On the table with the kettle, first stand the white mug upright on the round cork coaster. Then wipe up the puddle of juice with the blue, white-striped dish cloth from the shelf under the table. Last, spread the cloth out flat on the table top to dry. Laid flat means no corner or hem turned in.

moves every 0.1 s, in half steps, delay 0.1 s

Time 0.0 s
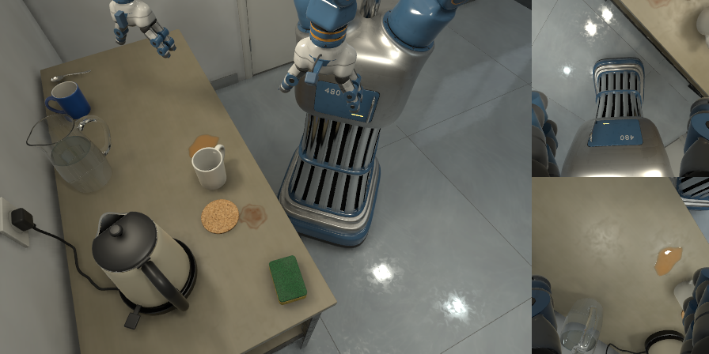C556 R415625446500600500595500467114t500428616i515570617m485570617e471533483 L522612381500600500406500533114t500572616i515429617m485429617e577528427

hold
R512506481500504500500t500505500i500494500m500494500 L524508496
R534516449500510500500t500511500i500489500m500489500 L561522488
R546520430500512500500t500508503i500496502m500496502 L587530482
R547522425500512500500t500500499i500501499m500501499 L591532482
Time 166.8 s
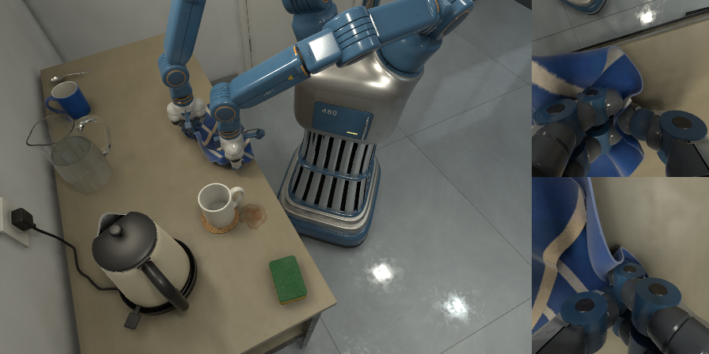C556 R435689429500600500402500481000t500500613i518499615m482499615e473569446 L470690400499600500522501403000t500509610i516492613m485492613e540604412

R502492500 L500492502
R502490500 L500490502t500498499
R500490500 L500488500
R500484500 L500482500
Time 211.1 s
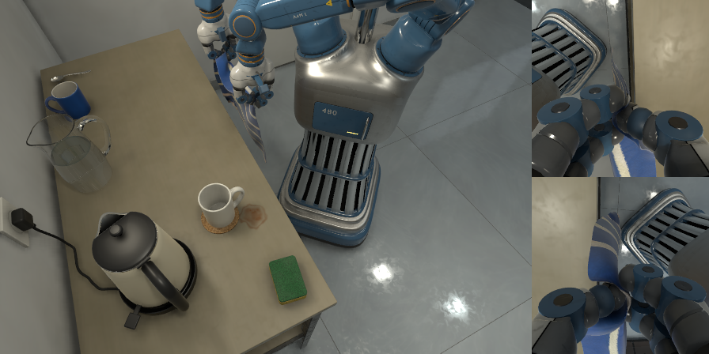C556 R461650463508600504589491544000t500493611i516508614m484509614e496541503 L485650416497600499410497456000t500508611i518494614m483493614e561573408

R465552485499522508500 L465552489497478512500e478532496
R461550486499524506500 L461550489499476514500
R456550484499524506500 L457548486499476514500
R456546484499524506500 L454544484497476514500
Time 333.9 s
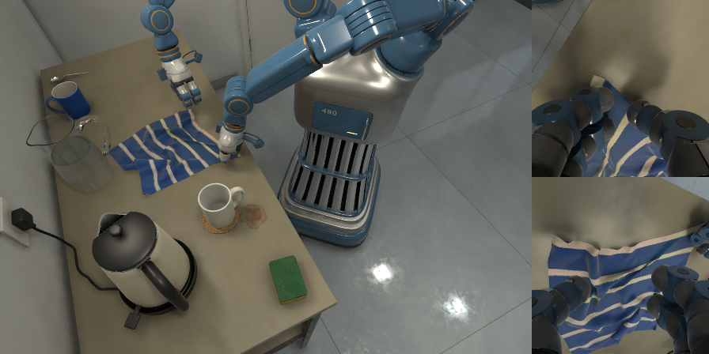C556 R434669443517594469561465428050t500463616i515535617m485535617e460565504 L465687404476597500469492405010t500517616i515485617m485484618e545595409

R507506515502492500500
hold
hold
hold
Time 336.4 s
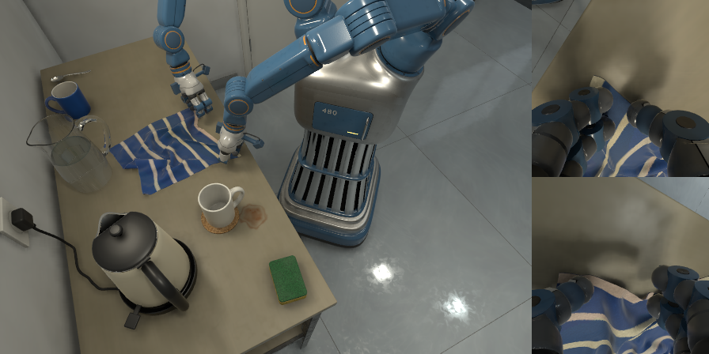C556 R437686449520594472566467433047t500466616i515535617m485536617e453575505 L465687403476597500469492405010t500517616i515485617m485484618e545595409

R521510536t500493501
R521510536
R521510536t500492501 L500510498
R519510532t500491502
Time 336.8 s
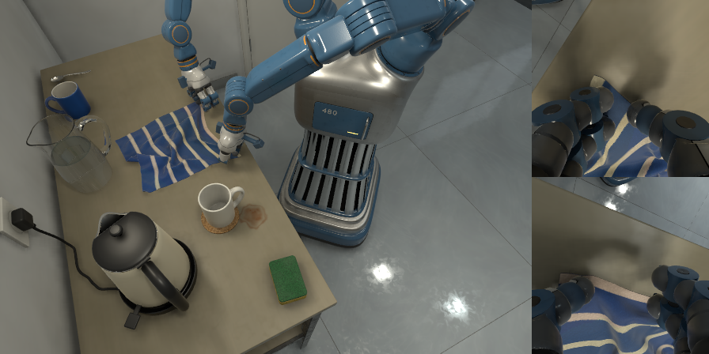C556 R442686456519594472566467433046t500466615i515535617m485536617e455572509 L465687403476597500469492405010t500517616i515485617m485484618e545595409

R517510529t500490502
R514510521t500489502 Li501495502
R509510515
Rt500488502
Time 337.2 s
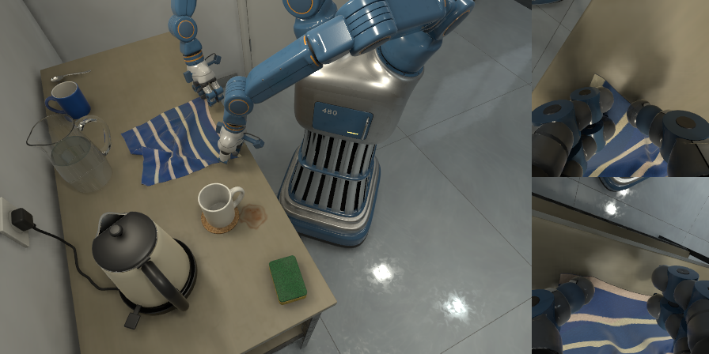C556 R445686461519594472566467433046t500466615i515535617m485536617e458570512 L465687403476597500469492405010t500517616i515485617m485484618e545595409

hold
R503510506t500487503 L500508500
Rt500487503
R503504506t500486503 L498502500t500503500i502492502m500497500
R498476504 L494468499t500508500i502485502m500492500
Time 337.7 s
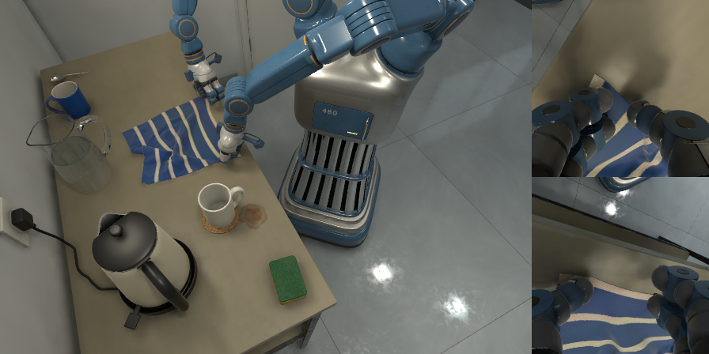C556 R445686462519594473566467433048t500465615i515535617m485536617e458570512 L465687403476597500469492405010t500517616i515484617m485484618e545595409

R488446501t500486502 L488434497t500514500i502479501m500486500
R469440489t500499500 L481436494493508507500t500517500i500482499m500483500
R452454478t500507498 L477462492485518511500t500517500i499487498m500484500
R435470472t500509498 L469478493481522514500m500487500
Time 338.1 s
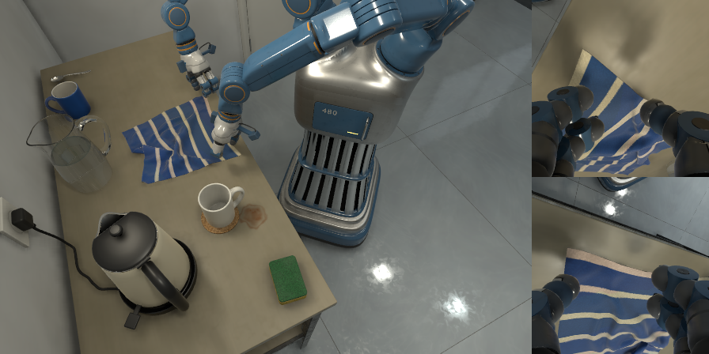C556 R441675461520594472566466433059t500454618i515535617m485536617e462565513 L462676402472596497465487407039t500531616i516466618m485472617e546590410

R427478470t500507498 L465482491481524516500m500492500
R427482470t500504499 L465482489481524516500
R427484468 L463482487481524516500
R428488464500500498500 L459486488481524516500
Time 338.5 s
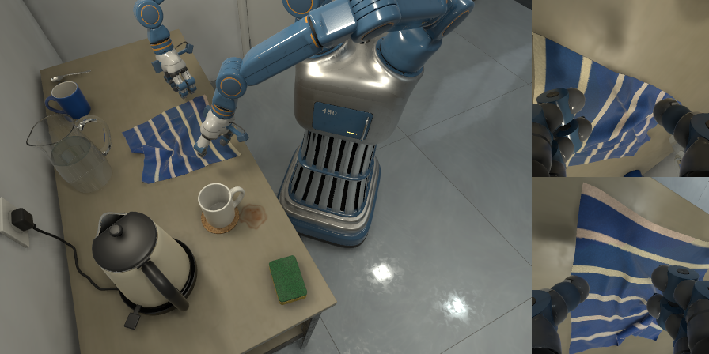C556 R425670454521594472565466433051t500462616i515535617m485536617e458569510 L455672400461591489451469418055t500540616i516461617m485462618e546589412

R430494458 L457488488479522516500
R434498454 L453492486477522516500
R439502449 L450498484477520514500
R443506443 L446504481475518514500
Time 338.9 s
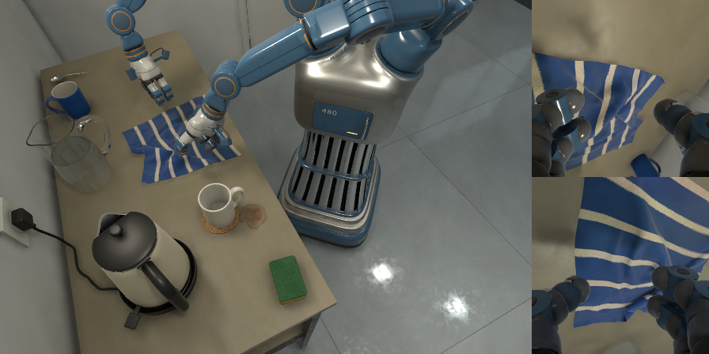C556 R409669444522594472565465433050t500462616i515535617m485536617e450579504 L444670397448584483442451434056t500540616i516461617m485462618e543591413

R444510441 L442510481475518514500
R447510443 L440512481475518512500
R449508446 L438512482475518512500
R458506454 L442512483475518512500
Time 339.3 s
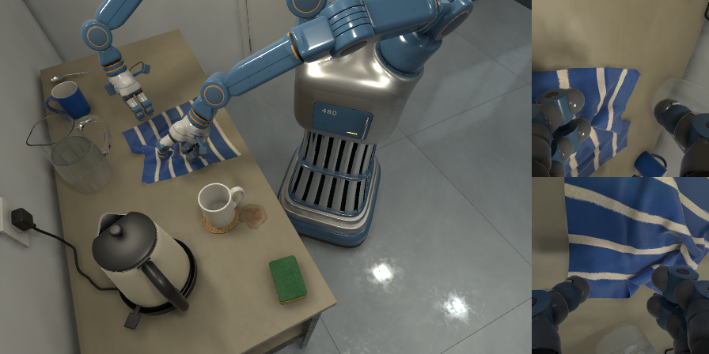C556 R397671431522594472565465433050t500463616i515535617m485536617e443592492 L431672392437574476440435454056t500540616i516461617m485462618e537601417

R469506465 L452510484479514512500
R484502481 L473504490489508507500
R495500494 L492502497
hold
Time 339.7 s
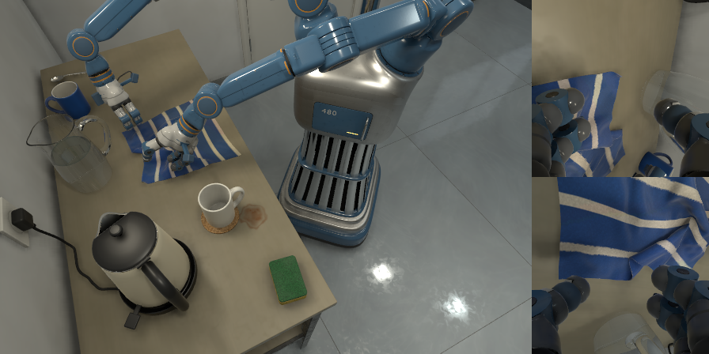C556 R391672425522594472565465433050t500463616i515535617m485536617e441601482 L423674389431567474440426468056t500540616i516461617m485462618e533614420

hold
hold
hold
R502498500
R502498502
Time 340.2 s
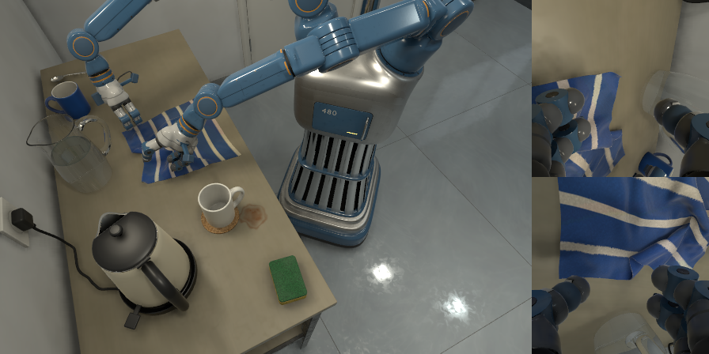C556 R391672425522594472565465433050t500463616i515535617m485536617e441601482 L423674389431567474441426468056t500540616i516461617m485462618e533614421

hold
R500498500
R500498500
hold
R498512498 L500504500502496502500
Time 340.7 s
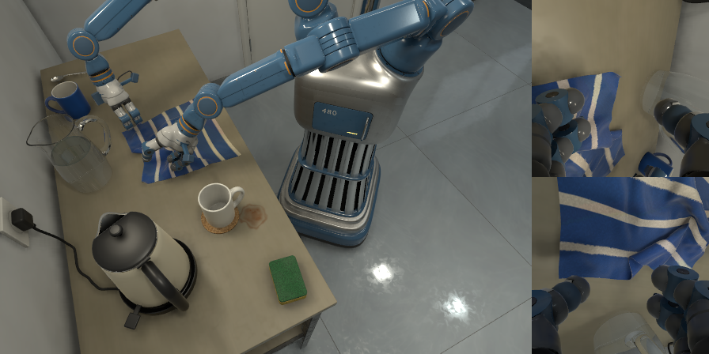C556 R391672425522594472565465433050t500463616i515535617m485536617e441600482 L423674389431567474441426468056t500540616i516461617m485462618e533614421

R495532494500500502500 L500512500508490503500
R493548491 L498520500512488505500
R491548489500498502500 L498520498511488505500
R493542491 L500516498511490505500
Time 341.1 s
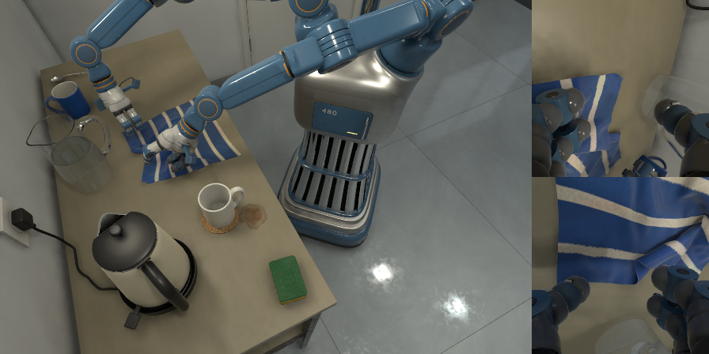C556 R390678424521594472565466433050t500463616i515535617m485536617e440605480 L423677389431567473444427460056t500540616i516461617m485462618e532617421

R495530494500500502500 L500514500511490505500
R498518496 L500512500506492503500
hold
hold
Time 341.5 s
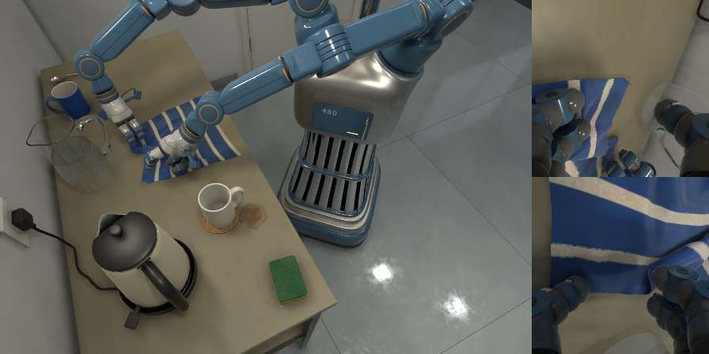C556 R389685422520594473566466433050t500463615i515535617m485536617e440611477 L423680389431567473450428451056t500540616i516461617m485462618e531619422

hold
Rt500500501 L500500500
L500502500
L500504500502500500500
L500504500
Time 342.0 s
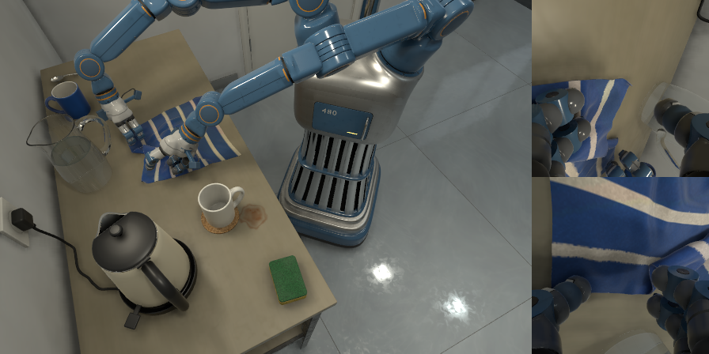C556 R389685422520594473566467433049t500463616i515535617m485536617e440611477 L423681389431567473450428451056t500540616i516461617m485462618e531620422

L502506500
Rt500499500 L500504500
L500504500
L500506500i500500501
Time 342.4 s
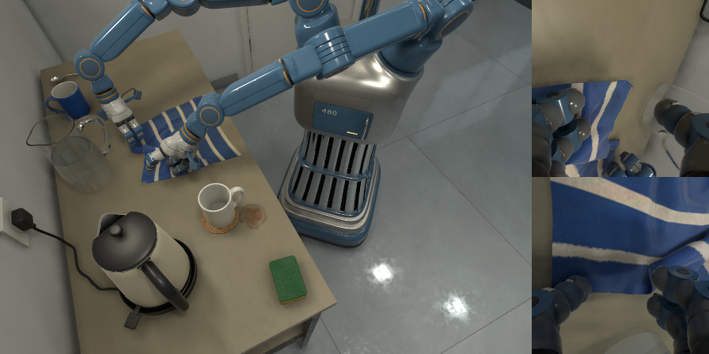C556 R389685422520594473566467433049t500463616i515535617m485536617e440611477 L423682389431567473450429451056t500540616i515461617m485462618e531621422

L500506500
R500502500t500499500 L500508500500502500500
hold
R500500500 L500500500500500500500
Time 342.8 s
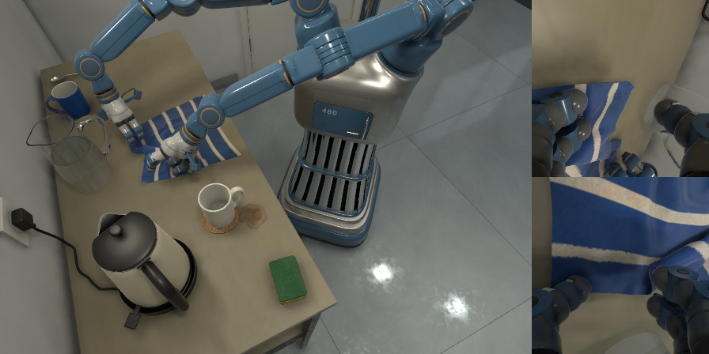C556 R389685422520594473566467433049t500463616i515535617m485536617e440611477 L423682389431567474450429451055t500540616i514464617m485462618e531622422

Li501497501
Li501496500
hold
Rt500499500 Li501496500
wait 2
L498504500i502496500
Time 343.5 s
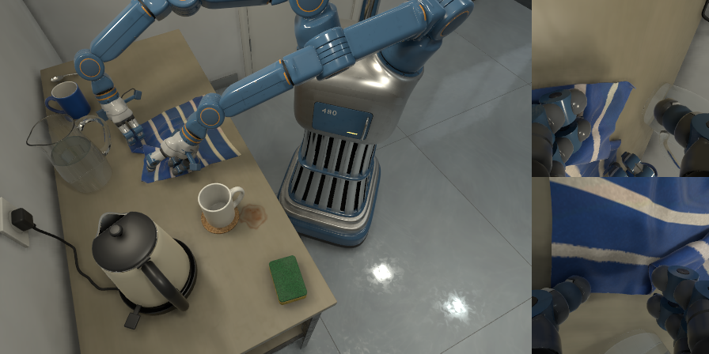C556 R389685422520594473566467433050t500463616i515535617m485536617e440611477 L423682389431567474450429451055t500540616i515463617m485462618e532621422

hold
Rt500499501 L500506500498500502500i502496500
L502506496
L503506492500500500500i502495501
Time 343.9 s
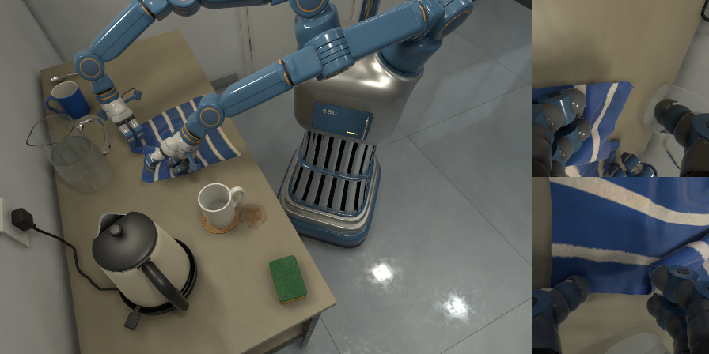C556 R389685422520594473566467433050t500463616i515535617m485536617e440611477 L423682389430567473450428451055t500540616i515463617m485462618e531621422

L505506488
L505506488
L505506488
Rt500499500 L505506489
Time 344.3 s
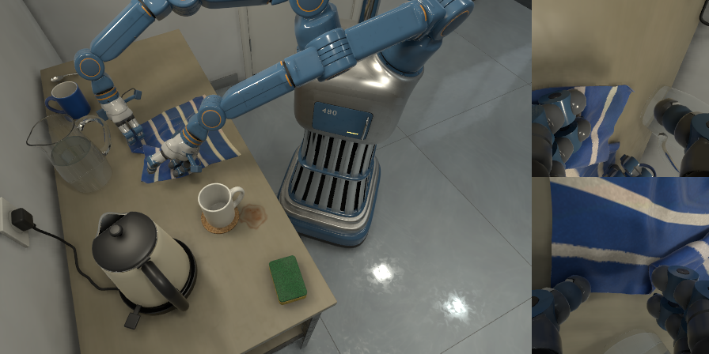C556 R389685422520594473566467433050t500463616i515535617m485536617e440611477 L424682387431567473450429451056t500540616i514462617m485462618e532622421

hold
hold
Li504495500
R500504498
R500508498
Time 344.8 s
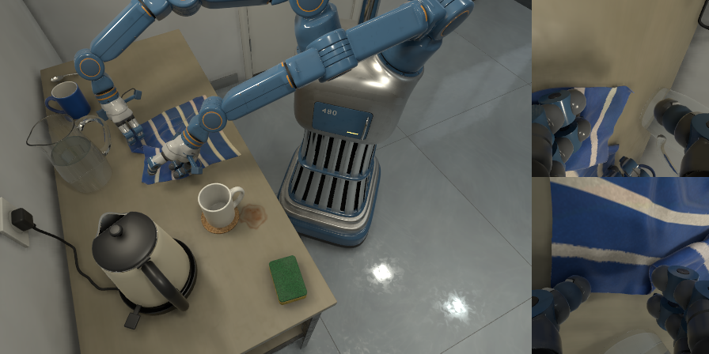C556 R389685422520594473566467433049t500463616i515535617m485536617e440611477 L424682386431567473450429451056t500540616i514462617m485462618e533621420

R500508498 Li504495500
Rt500498500
R500508500
R498508500
R496508504t500497500
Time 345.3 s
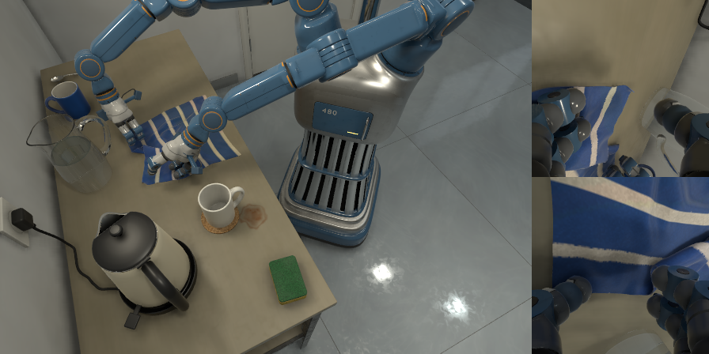C556 R389686422519594473566467433048t500464615i515535617m485536617e440611477 L424682386430567473450429451056t500540616i515462617m485462618e533622420

R495508509
R491508515t500496501
R489508517t500495501
R489510517t500494502
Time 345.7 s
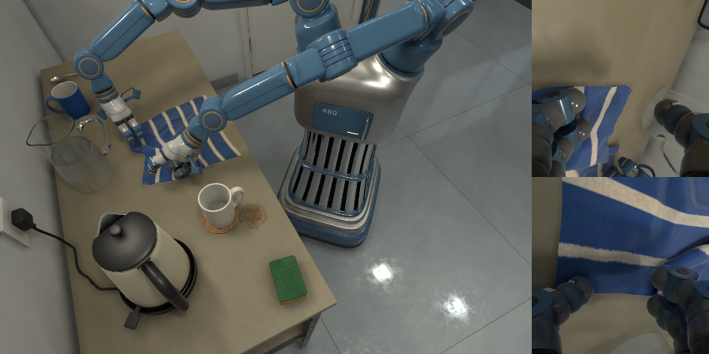C556 R388686424519594473566467433047t500466615i515535617m485536617e440612477 L424682386430567473450429451056t500540616i515462617m485462618e533621420

R490512519t500493502
R490512519t500492502
R490514519
R492514519t500490503 Li503494501
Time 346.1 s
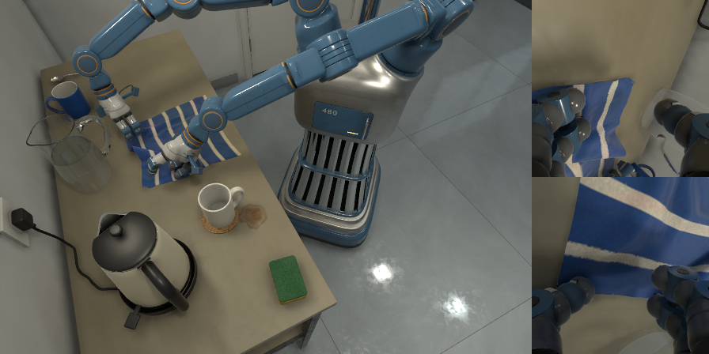C556 R385686427519594473567467433046t500467614i515535617m485536617e440614478 L424682386430567473450428451056t500540616i516462617m485462618e533622420

R493514517t500489503
R493516515t500488503
R495516512t500487503
R497516510t500486503
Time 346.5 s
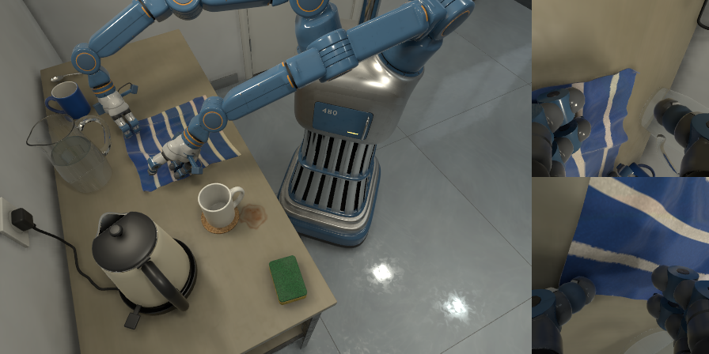C556 R384686429519594473567467433045t500468615i515535617m485536617e440615478 L424682386430567473450428451056t500540616i516461618m485462618e533622420

Rt500485503 Li502495500
Rt500484503
R499516506t500483502
Rt500483502 Li502495500
Rt500482502
Li502495500
Rt500482502
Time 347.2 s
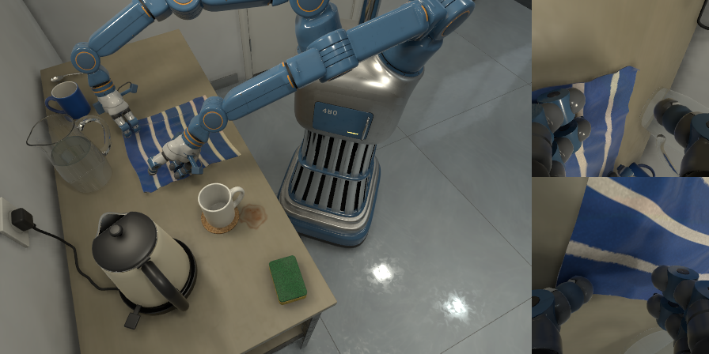C556 R384686430519594473567467433047t500465615i515535617m485536617e440615478 L424682386430567473450428451056t500540616i516462618m485462618e533622420

R503494508 L504482504t500506500i502489499m500494500
R509456507 L519442508t500511500i502481499m500488500
R526432500496506498500t500488500 L539418513502498498500t500516500i500480499m500483500
R551428489492514501500t500505499 L564424514509494491500t500518500i498484500m500482500
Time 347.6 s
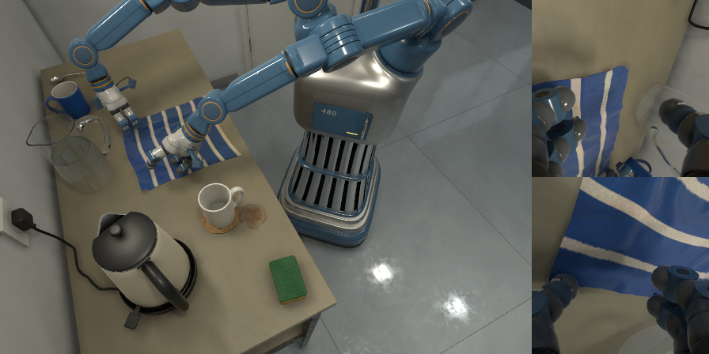C556 R385680430519594473566467433062t500450618i515535617m485536617e440610481 L427674387431567473450429451071t500547616i517450617m485455618e534612418

R569442484490520501500t500512499 L574436515513492487500i498492500
R578456477488522501500t500513499 L576440515515492485500
R575468463488522501500 L580440515514492483500
R567478444488524503500 L582440517515492485500
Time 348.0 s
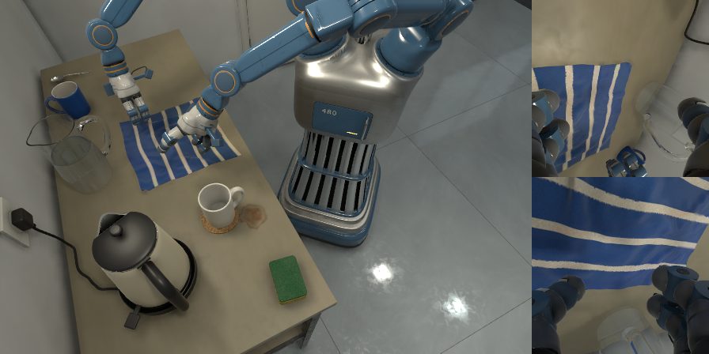C556 R401668426513592463555462426053t500460617i515535617m485536617e445588492 L443659390439575476447438441099t500561616i515440617m485441618e544588414

R556490427488526503500 L578438519513492485500
R543500418488524503500 L572432518513492485500
R534506415488522503500 L566426518513492487500e556442501
R528510413490520505500 L562422520511490487500
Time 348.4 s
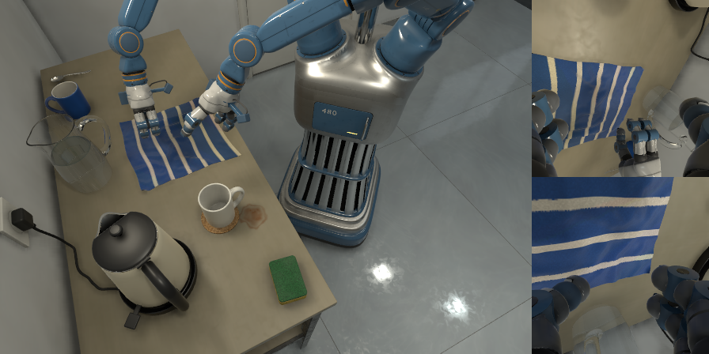C556 R412667409503588453542457420050t500462616i515535617m485536617e449578489 L460645394449583479446450433100t500562616i515439617m485440618e558572412

R518514412490518503500 L558418523511490487500
R508522411492512501500 L556416521511492489500
R500528412494508503500 L556416519511492489500
R496530412494508503500 L556418519511490487500
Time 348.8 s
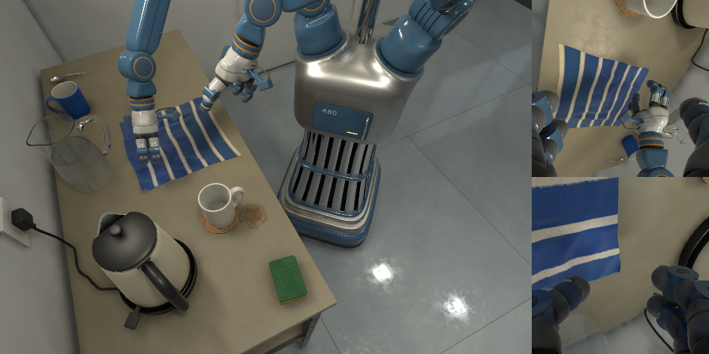C556 R416671389496585448533452419050t500462616i515535617m485536617e449581476 L473627398457589483447460425100t500562616i515439617m485440618e570560414

R495526422494508503500 L550426520509492489500
R497520440494506503500 L540438516507494491500
R497512462496504500500 L525458512505496493500
R499506484
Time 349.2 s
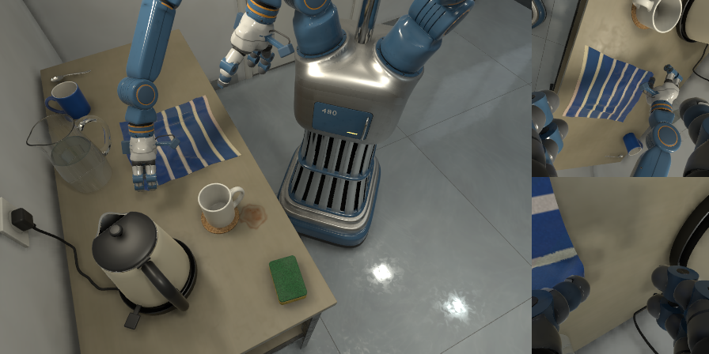C556 R415676374492583445529449419050t500462616i515535617m485536617e450589462 L483612401464592485450468420100t500562616i515439617m485440618e579554417

L502496502
hold
hold
R496504504500500502500
R492512505500498504500
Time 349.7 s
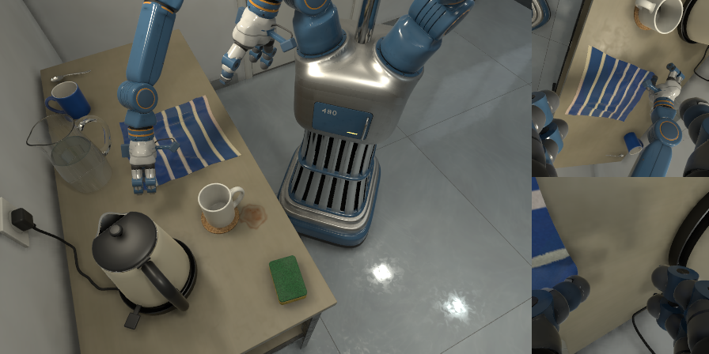C556 R415677373492583445529449419050t500462616i515535617m485536617e450591461 L484611402465593486449469419100t500562616i515439617m485440618e580553418

R492520499
R491524493
R493522491
R493516489
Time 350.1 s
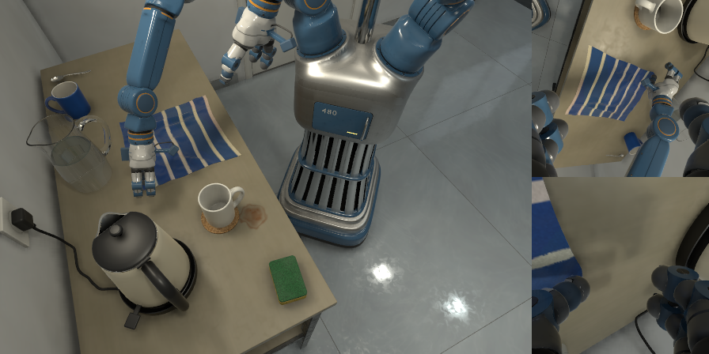C556 R413681372491583445530449419050t500462616i515535617m485536617e449594460 L484611402465593486449469420100t500562616i515439617m485440618e579553418

R493510487
R493508487
R493506489
R495504490
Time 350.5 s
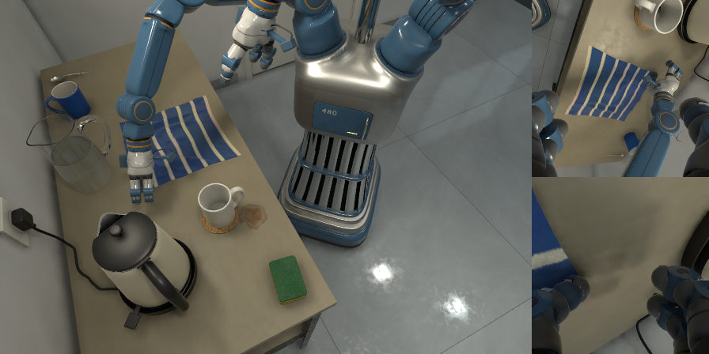C556 R411684369491583445530449419050t500463616i515535617m485536617e448599457 L484611402465593486449469420100t500562616i515439617m485440618e580553418

hold
R500502498
Rt500499500
hold
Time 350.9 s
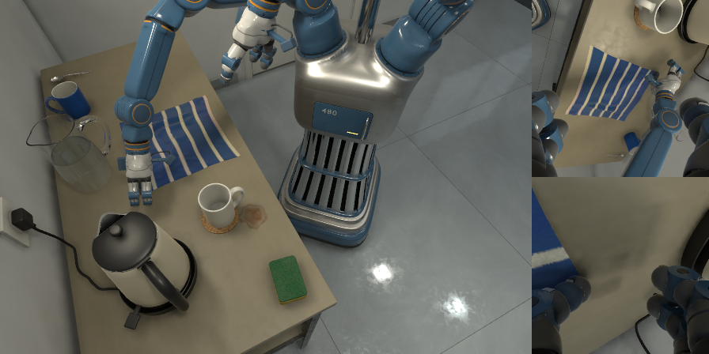C556 R411684368491583445531450419049t500464616i515535617m485536617e449600456 L484611402465593486449469420100t500562616i515439617m485440618e579553418

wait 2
R500502500
R498502498
R498502496
R497502494t500498500
R497502494
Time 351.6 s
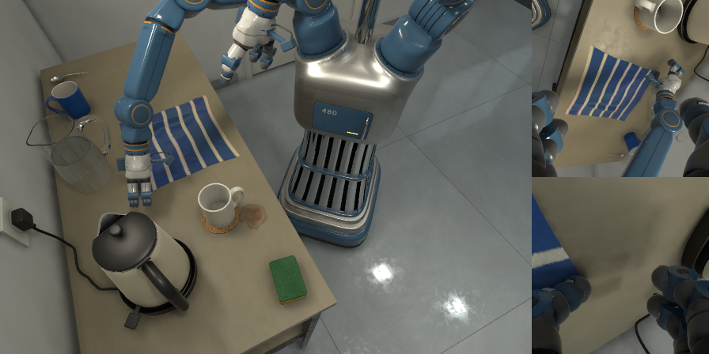C556 R410684367491583445530450419049t500464616i515535617m485536617e449601455 L484611402465593486449469420100t500562616i515439617m485440618e579553418

hold
hold
hold
R505458512t500498501
R510418527
